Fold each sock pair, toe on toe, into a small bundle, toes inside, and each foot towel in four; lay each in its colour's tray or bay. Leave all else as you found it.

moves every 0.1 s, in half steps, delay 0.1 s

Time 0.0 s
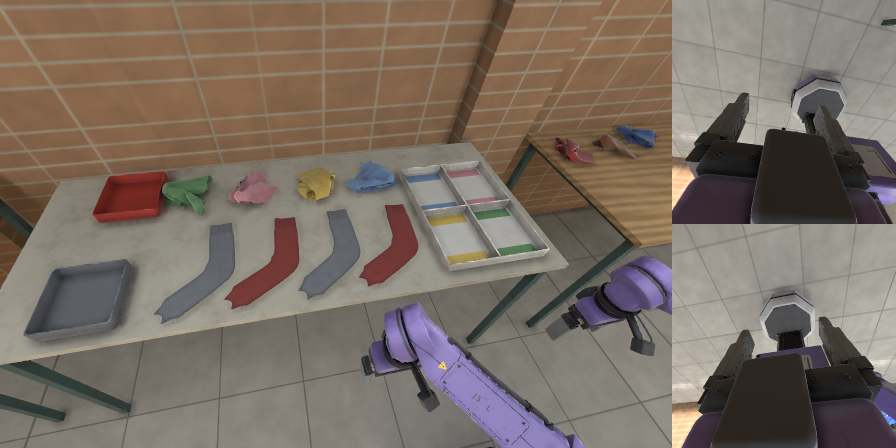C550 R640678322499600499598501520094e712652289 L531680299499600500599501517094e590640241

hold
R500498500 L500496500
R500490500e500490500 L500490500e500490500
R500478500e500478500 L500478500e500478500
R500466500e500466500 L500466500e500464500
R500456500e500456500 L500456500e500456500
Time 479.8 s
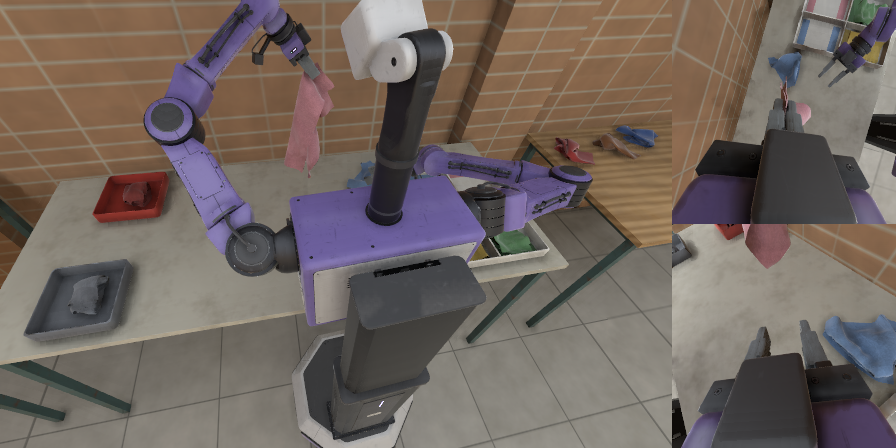C550 R531675452420554525530500595044e649636398 L488602471551581529526517405006e423595390

R500500500 L509498501500538500500
L504498500500536500500
L502500499500524500500
L499500498500512500500
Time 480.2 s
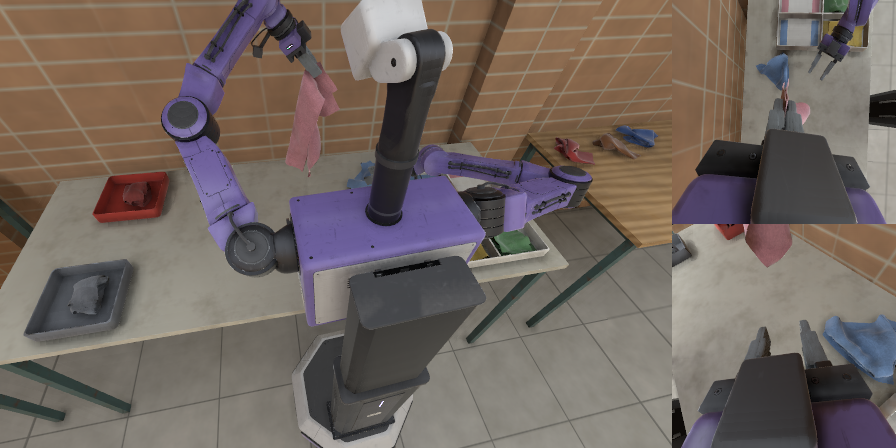C550 R531675452420554526530500595044e649636398 L490601471557581516504517402006e428596395

hold
hold
hold
hold
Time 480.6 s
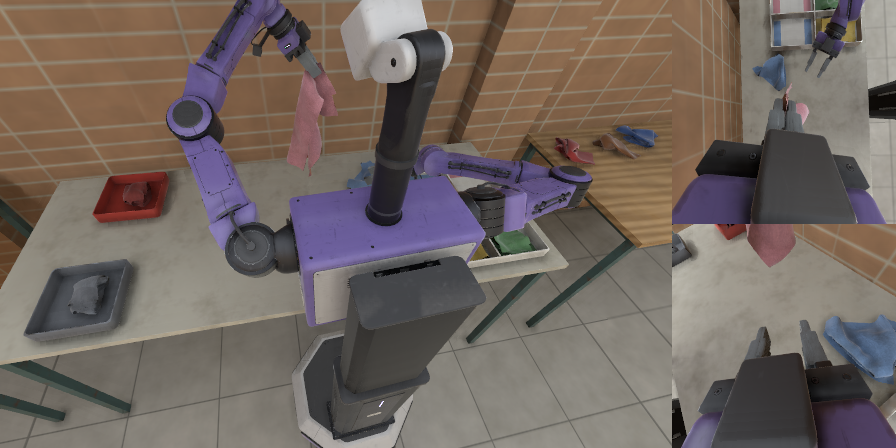C550 R531675452420554525530500595044e649636398 L490601471557581513498517401006e429597396

hold
hold
hold
L500500500
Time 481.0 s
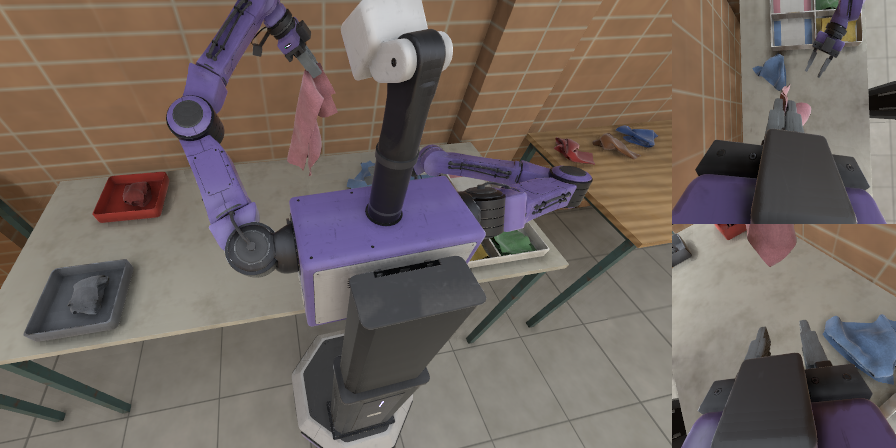C550 R531675452420554525530500595044e649636398 L490601471557581513499517401006e429597396

hold
R492502501502502504500 L501498502500490500500
R481504501503504507500 L500498500500480500500
R472504501505506511500 L500498500500470500500
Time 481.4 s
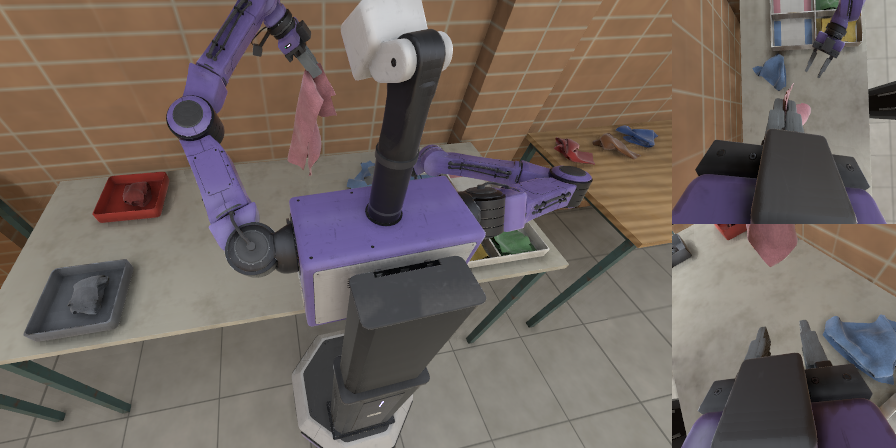C550 R531676452419553526531500595044e649637399 L490601471557581515501517401006e429596395

R466506501505506513500 L497500499500468500500
R460506501505506513500 L497500499500468500500
R456508503505506513500 L497498499500468500500e479496481
R453508502505506513500 L500500500499470498500
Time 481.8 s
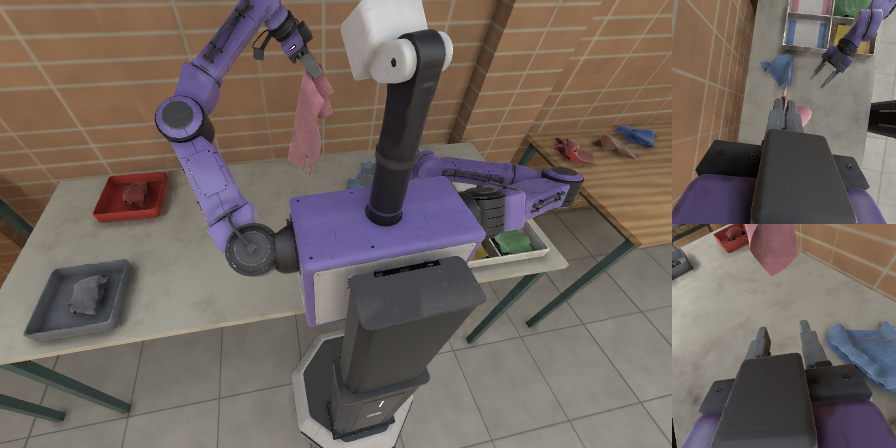C550 R525677452417547530534500594044e647640402 L490601471553581524518517403006e425595392

R450508503505506513500 L500500500499468498500
R447508502507506512500 L500500500500468500500
R447508502507506512500e466570516 L500498500500468500500
R449506502505506513500e465574510 L500498500500468500500
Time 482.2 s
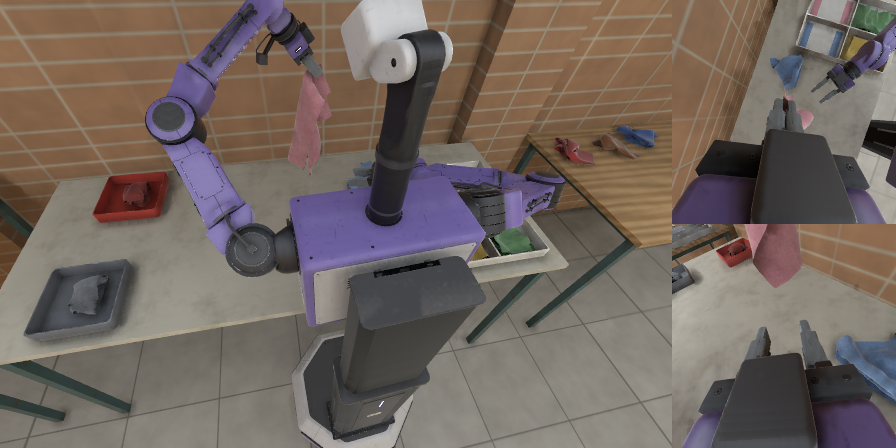C550 R517678453415539534537499593044e642648407 L489601471548581534536516408006e423594389

R453506502505506513500 L502498499500468500500
R455508501505506513500 L502500499500468500500
R458508502505506513500 L500500500501468502500
R461510499505506513500 L500500500500468500500
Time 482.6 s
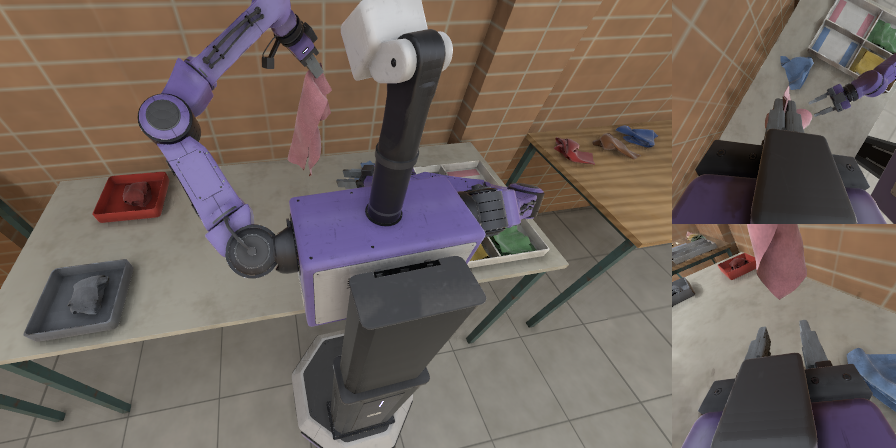C550 R507680453413530539540499592044e634664408 L490601471540581543555517418006e422589385

R463508500507506512500 L498500501500470500500
R468506500507506512500e463568474 L500498500502478499500
R472504501505506513500e463570463
R478502500505506513500e464570450
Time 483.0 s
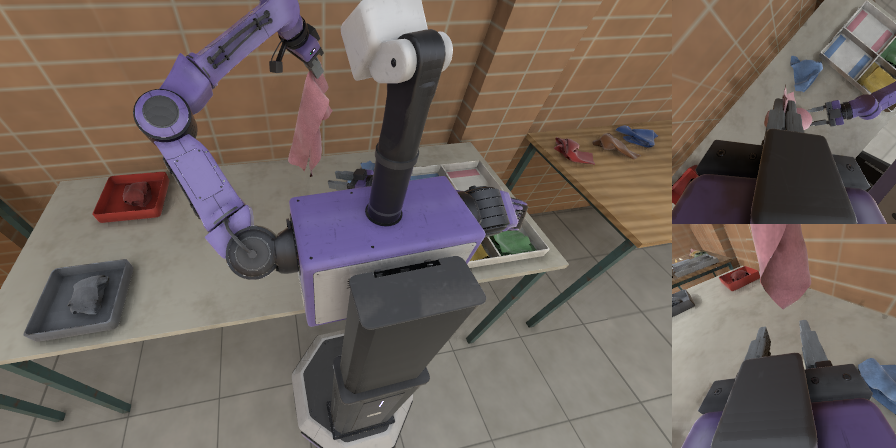C550 R501681453412523542543499590044e629672406 L490601472533581549567517428006e423587383

R487502501505506513500e468564444
R494502500e477546455
R498502501502504506500e487524473
Re495510489
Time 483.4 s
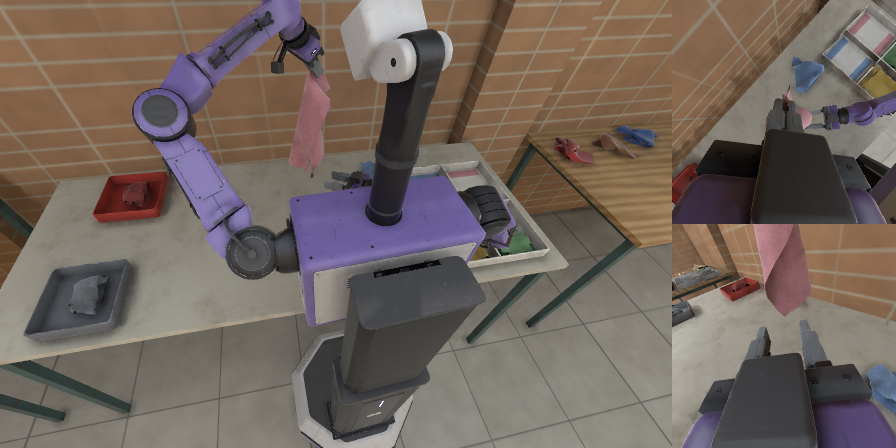C550 R499682453412516545546500589044e624683397 L489601472532580550568517429006e422586382

hold
L497502499496500502500
L500500500498500501500
hold
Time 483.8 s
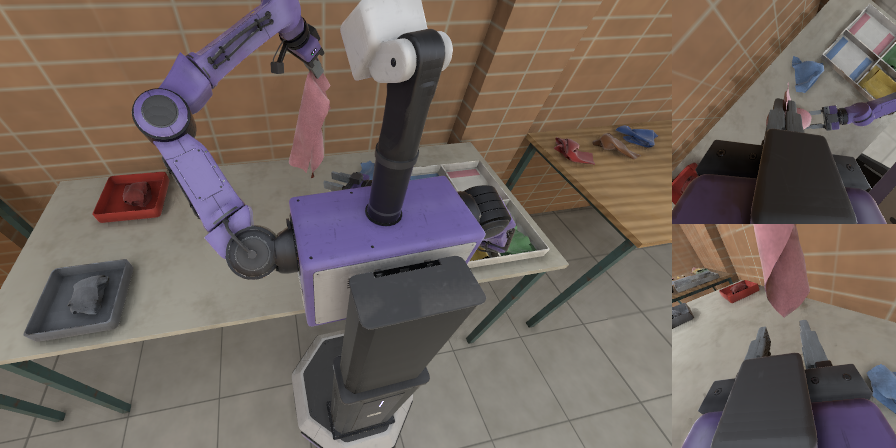C550 R498682453413515546547500588044e623684396 L489601472532581550568517429006e423586383

hold
hold
hold
hold
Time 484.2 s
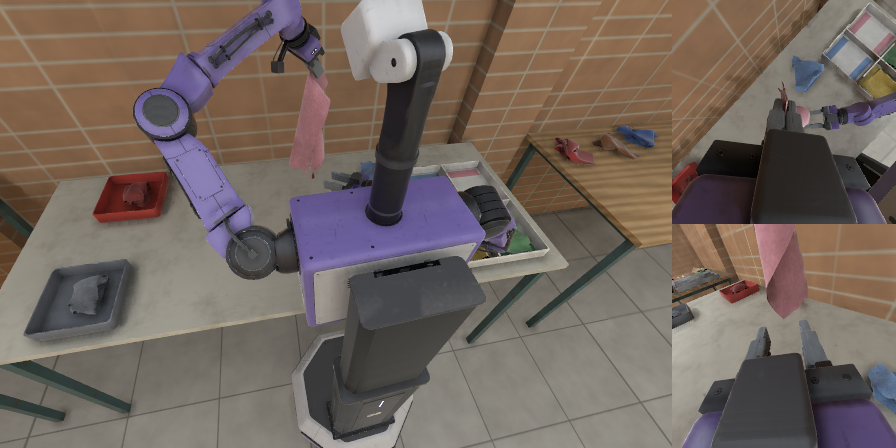C550 R498682453413515546547500588044e623684396 L489601472531581550569518429006e423586383

hold
hold
hold
hold
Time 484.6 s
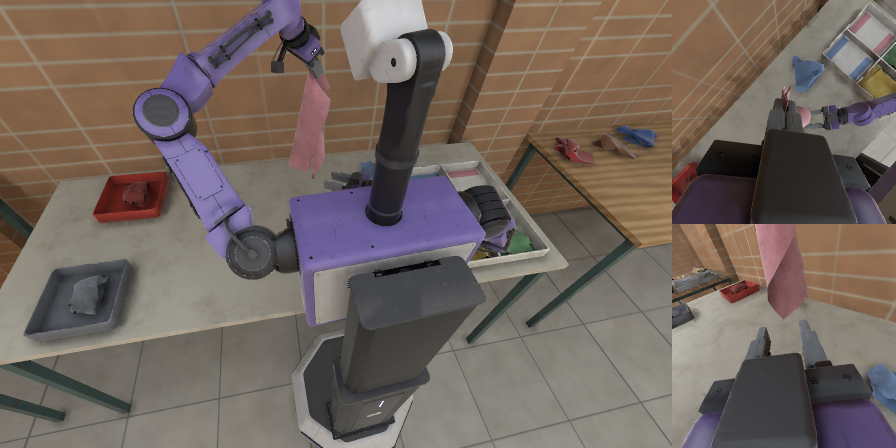C550 R498682453413515546547500588044e623684396 L489601472532581549568517429006e423586383

hold
hold
hold
hold
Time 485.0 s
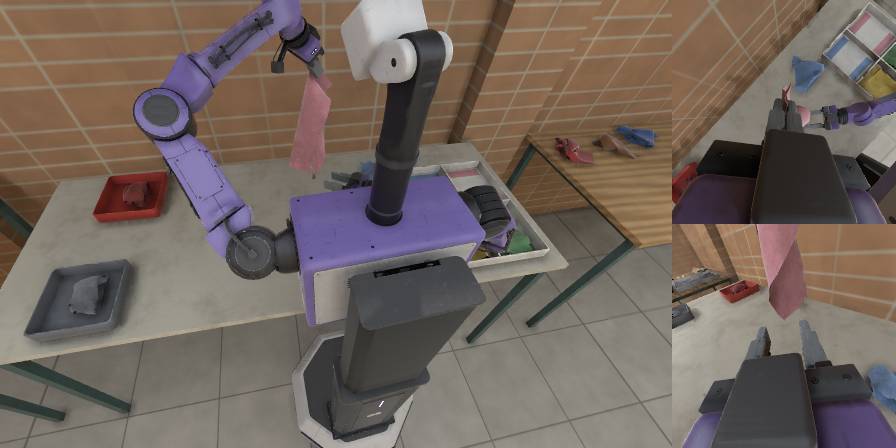C550 R498682453413515546547500588044e623684396 L489601472532581550568517429006e423586383

hold
hold
hold
hold
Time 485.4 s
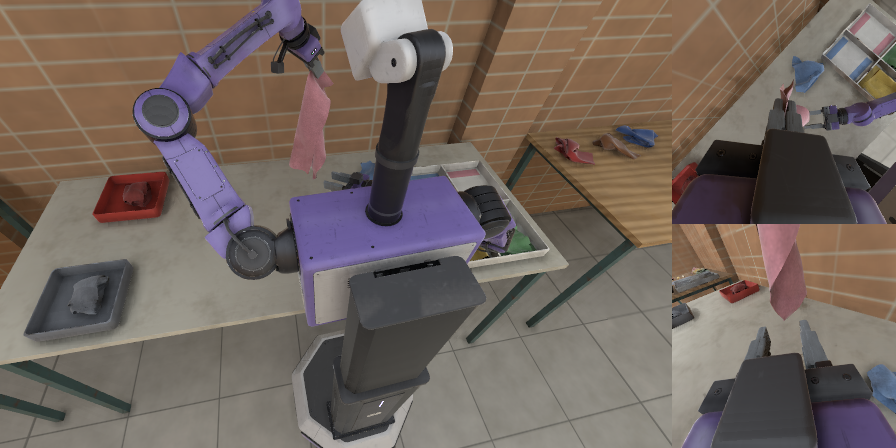C550 R498682453413515546547500588044e623684396 L489601472532581550568517429006e423586383

hold
hold
hold
hold
